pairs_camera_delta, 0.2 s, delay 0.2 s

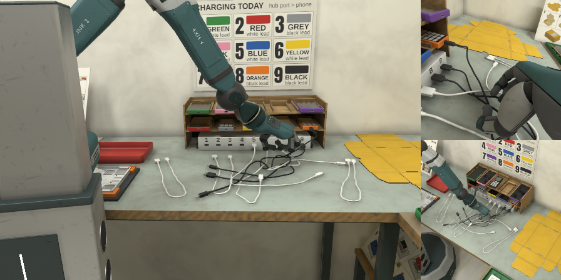R 198 33 989, 16 72 68, 96 5 -29, 11, tips 17 28 106, 17 66 107, 6 43 74. Base. Camera 1178, -3 -96 -29

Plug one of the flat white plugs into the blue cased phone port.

position x=+37 y=+21 z=-73 rotation rx=-2.4 ry=+5.1 rz=+3.0 thumb thumb_x=-1 thumb_y=+0 thumb_z=-1 index index_x=+0 index_y=+0 index_z=+0 middle middle_x=+0 middle_y=+0 middle_z=+0
